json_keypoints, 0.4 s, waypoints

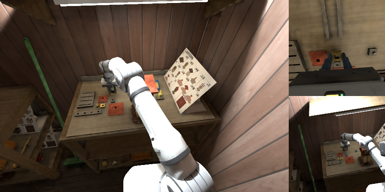R 698 315 60, 0 0 -100, 4 -100 0, 32. Head -6 46. Camera 4 142 722, 69 -7 -72, -10 -100 0
{"arm": {"points": [697.8, 314.6, 179.6, 697.0, 340.7, 59.7, 698.9, 289.1, 59.6]}, "head": [-0.097, 0.809]}

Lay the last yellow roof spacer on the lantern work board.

{"arm": {"points": [695.9, 315.0, 158.4, 695.5, 339.4, 38.5, 697.3, 291.6, 38.4]}, "head": [-0.097, 0.808]}
